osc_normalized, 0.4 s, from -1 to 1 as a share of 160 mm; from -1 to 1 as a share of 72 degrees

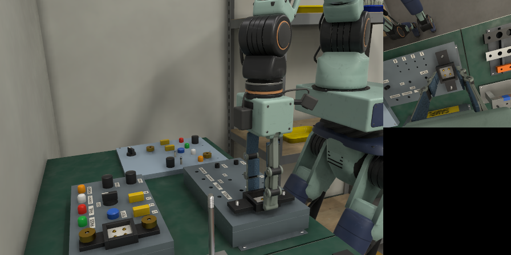R 418 231 64, 0 0 -100, 0 100 0, 51. Base. Camera 713 704 348, -31 -91 -28, -94 33 -3

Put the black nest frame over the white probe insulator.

[0.000, 0.000, -0.041, 0.000, 0.000, 0.000, 0.40, 0.000, 0.000, 0.000]
